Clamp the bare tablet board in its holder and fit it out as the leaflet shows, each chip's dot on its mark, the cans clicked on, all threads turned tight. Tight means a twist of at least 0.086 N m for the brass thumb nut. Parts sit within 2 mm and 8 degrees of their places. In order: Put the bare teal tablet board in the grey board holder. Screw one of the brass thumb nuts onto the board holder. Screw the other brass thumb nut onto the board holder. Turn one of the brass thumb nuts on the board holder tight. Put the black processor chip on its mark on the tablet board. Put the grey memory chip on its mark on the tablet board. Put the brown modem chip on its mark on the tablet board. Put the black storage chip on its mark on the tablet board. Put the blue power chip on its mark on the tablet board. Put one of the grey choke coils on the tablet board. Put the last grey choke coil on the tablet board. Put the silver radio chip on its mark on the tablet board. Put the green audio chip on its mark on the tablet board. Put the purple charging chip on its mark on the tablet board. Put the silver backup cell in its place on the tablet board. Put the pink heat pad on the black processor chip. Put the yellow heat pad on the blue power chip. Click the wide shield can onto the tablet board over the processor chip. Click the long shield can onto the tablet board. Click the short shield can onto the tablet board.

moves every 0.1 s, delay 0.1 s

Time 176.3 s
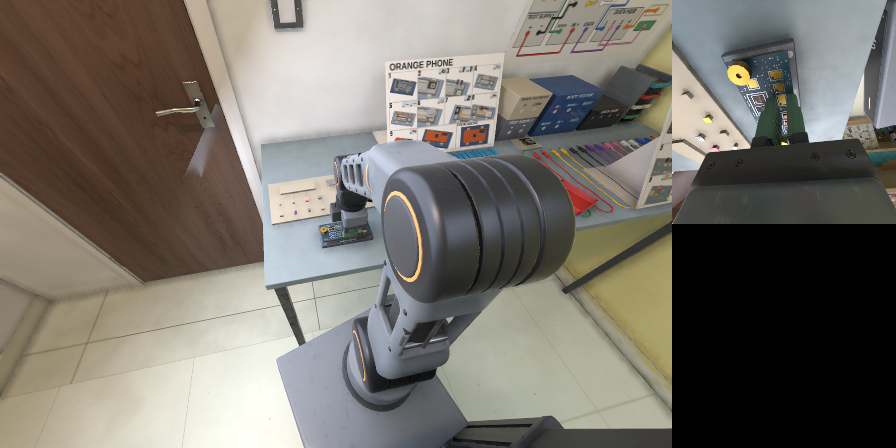C550 R508632352500600500520500402011e521537280 E473551

R499485502
R492486513500499500500
R484491527500499500504
R476494540
R472493547
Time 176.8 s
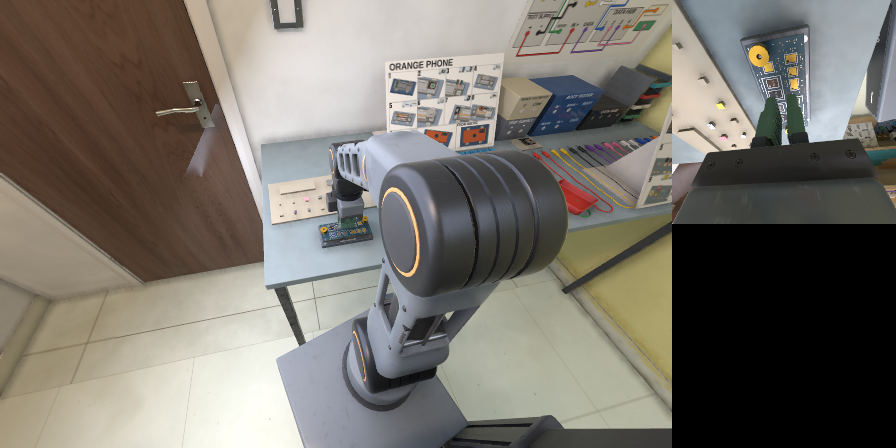C550 R502626362500600500521500402011e519538288 E473551

R469494551500499500500
R469494551
R473496545
R479497536
R488499520
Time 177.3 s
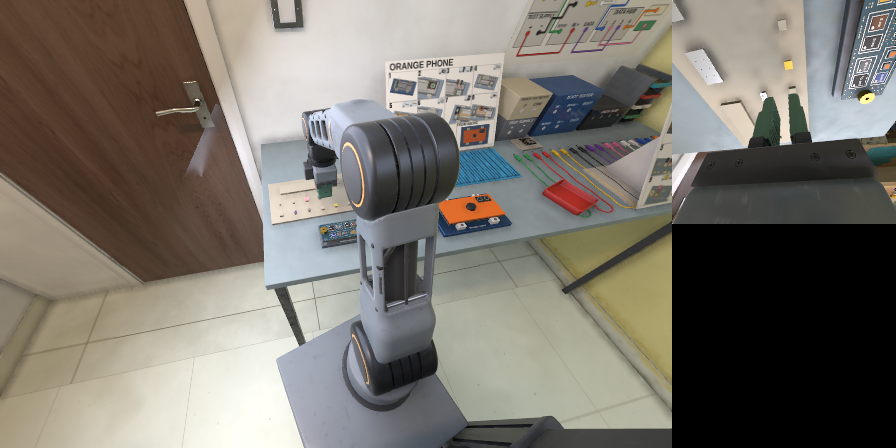C550 R489624384501600499522499403015e512544309 E473551

hold
hold
R500500500
R500503501
R500516501
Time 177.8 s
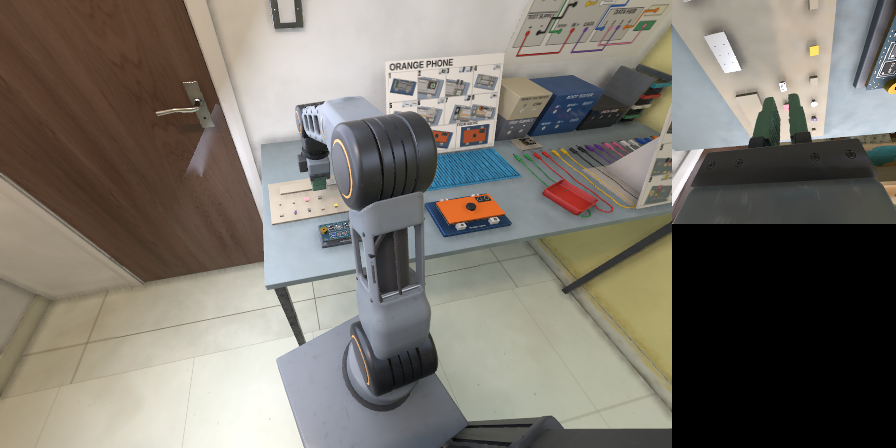C550 R486623387500600500522500402015e511545311 E473551

R500529500
R500527500
R500517500
R500507500
R500504500
